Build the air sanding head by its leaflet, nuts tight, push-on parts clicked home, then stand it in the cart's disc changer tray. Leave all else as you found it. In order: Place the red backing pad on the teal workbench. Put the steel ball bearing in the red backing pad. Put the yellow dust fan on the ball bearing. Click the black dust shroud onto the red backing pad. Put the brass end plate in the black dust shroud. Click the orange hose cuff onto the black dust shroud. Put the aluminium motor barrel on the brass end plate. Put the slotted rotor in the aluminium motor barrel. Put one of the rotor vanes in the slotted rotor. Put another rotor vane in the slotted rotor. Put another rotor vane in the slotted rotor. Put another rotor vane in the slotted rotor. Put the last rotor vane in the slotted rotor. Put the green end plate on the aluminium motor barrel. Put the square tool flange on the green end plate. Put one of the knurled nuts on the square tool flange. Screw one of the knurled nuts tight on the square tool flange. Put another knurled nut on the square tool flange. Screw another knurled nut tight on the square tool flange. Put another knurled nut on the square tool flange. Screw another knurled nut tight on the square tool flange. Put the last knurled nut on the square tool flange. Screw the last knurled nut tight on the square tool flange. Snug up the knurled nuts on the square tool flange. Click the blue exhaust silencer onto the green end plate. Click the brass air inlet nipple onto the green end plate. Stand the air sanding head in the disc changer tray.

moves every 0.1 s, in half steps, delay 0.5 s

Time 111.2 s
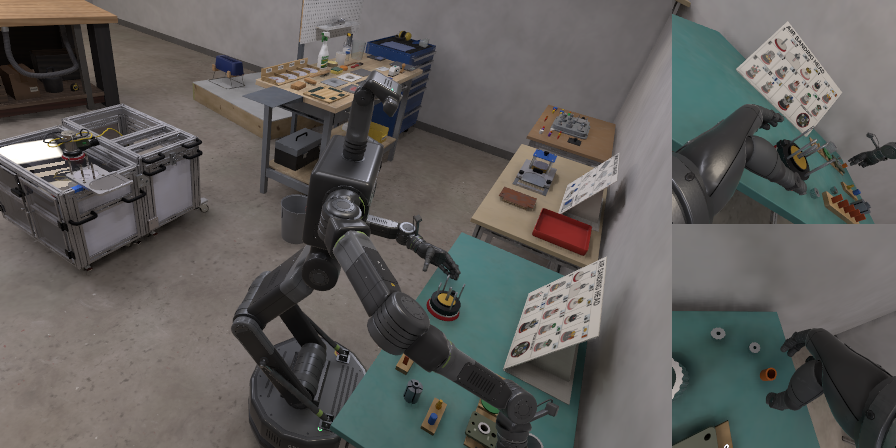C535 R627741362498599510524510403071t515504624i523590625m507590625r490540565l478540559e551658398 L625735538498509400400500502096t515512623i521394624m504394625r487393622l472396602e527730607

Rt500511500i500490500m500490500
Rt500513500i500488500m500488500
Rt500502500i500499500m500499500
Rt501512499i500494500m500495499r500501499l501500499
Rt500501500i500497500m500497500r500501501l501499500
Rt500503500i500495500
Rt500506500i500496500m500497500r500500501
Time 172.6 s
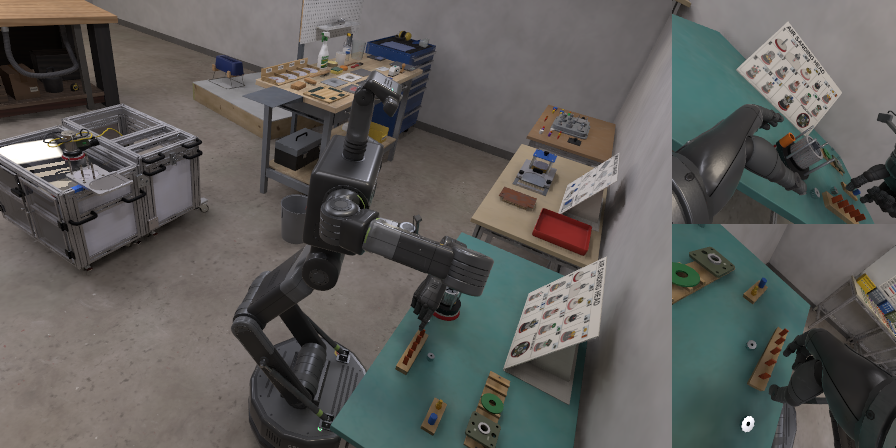C535 R600733476500600500448500414031t515518624i515583626m506544575r490540566l479539560e593650435 L625735538498509400400500502096t515512623i521394624m504394625r487393622l472396602e527731607

Rt500502500i500497500m500500499r499500500l501500500
Rt501506498i501493498l500500499
Rt502518494i503482493m500500498r500500498l500500498
Rt500499500i499500500m500500501r500500501l500500501
Rt500507498i500494498m500500499r500500499l501500499
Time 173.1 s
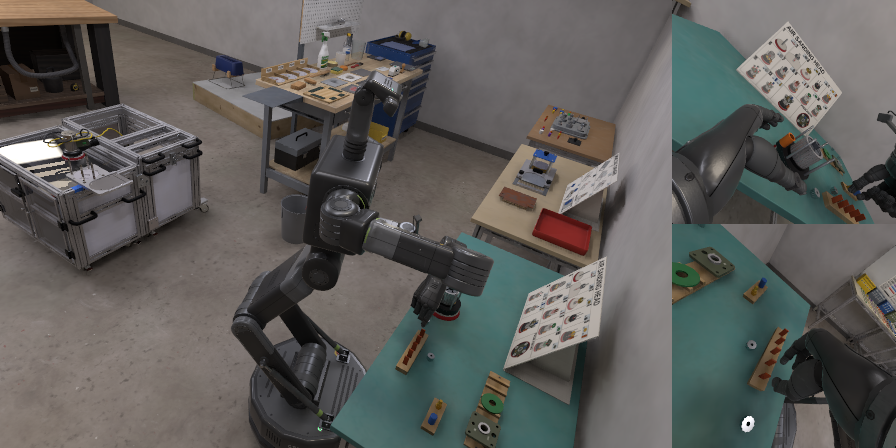C535 R600733476500600500448500414013t515528624i515567626m506544574r490540566l479539560e593650435 L625735538498509400400500502096t515512623i521394624m504394625r487393622l472396602e527731607

Rt498491503i498509503m500500502r500500501l500500501
Rt500503500i500498500m500500499r500500499l500500499
Rt499492503i499508503m500500501r500500501l500500501
Rm500500501
hold
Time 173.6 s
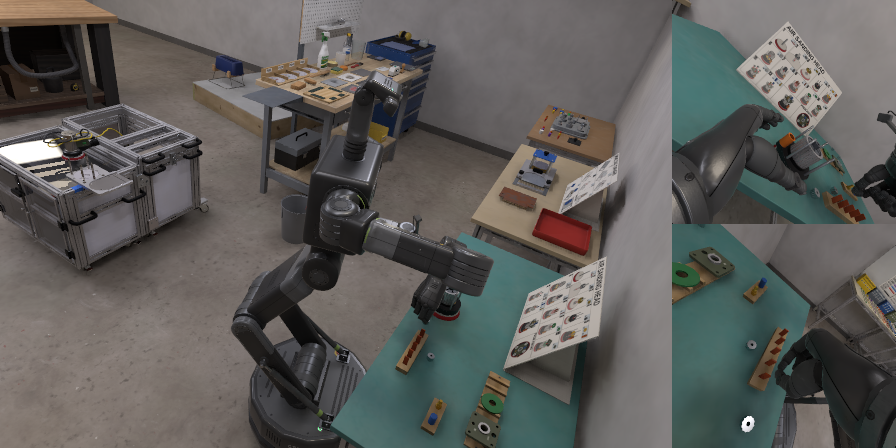C535 R600733476500600500448500414000t516538622i517555623m506544573r490540565l479539559e593650435 L625735538498509400400500502096t515512623i521394624m504394625r487393622l472396602e527731607

Rt500498500
R502502499
R503516498500498500500
R502532496500496500500
R502540496500496500500
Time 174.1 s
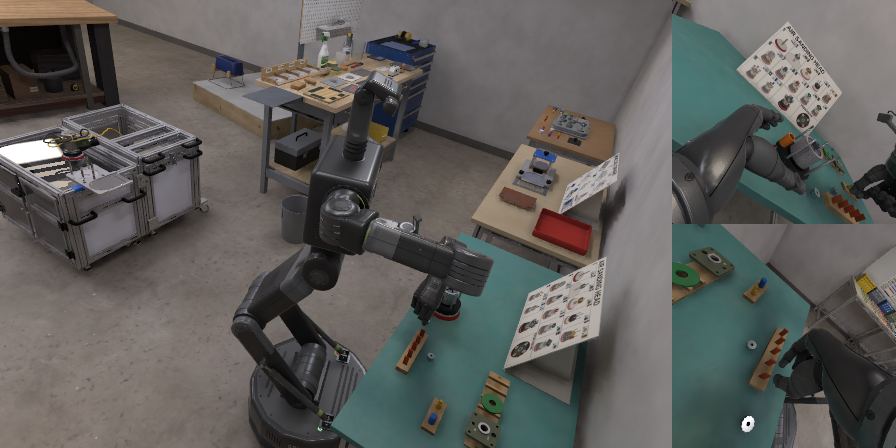C535 R600733476500600500448500414006t515532625i516561625m506544574r490540566l478539560e593650435 L625735538498509400400500502096t515512623i521394624m504394625r487393622l472396602e527731607

R503540498
R503534501500498500500
R501524502
R500510500
hold
hold
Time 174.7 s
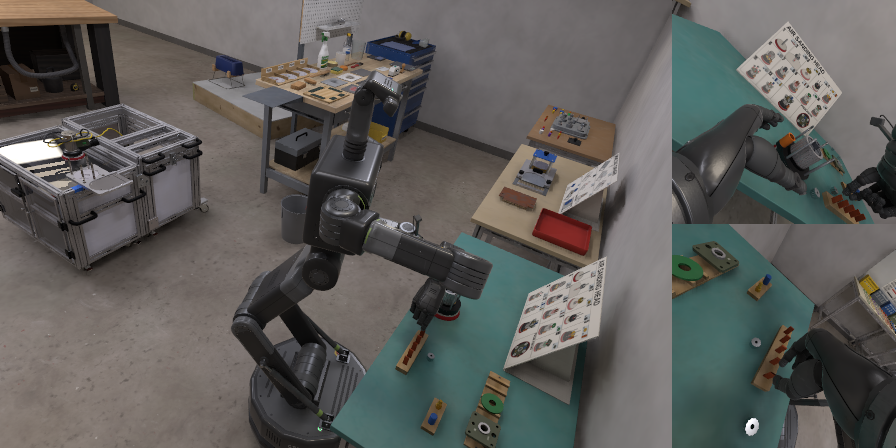C535 R600739475500600500450500413007t515531624i516562625m506544574r490540566l478539560e594653435 L625735538498509400400500502096t515512623i521394624m504394625r487393622l472396602e527731607

Rt500503500i500497500
Rt500505500i500495500
Rt500505500i500495500
Rt500504500i500495500
Rt500504500i501495500
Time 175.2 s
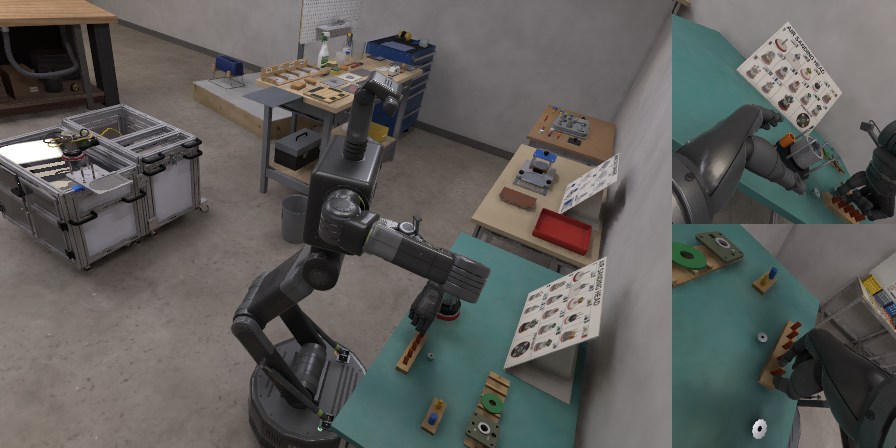C535 R601745475500600500451500413007t515531624i516562625m506544574r490540566l478539560e595657437 L625735538498509400400500502096t515512623i521394624m504394625r487393622l472396602e527731607

Rt500504500i501494500
Rt500504500
Rt500504499i500495498
Rt501512496i502488495m500500497r500500498l500500498
Rt502519492i504481491r500500497l501500497
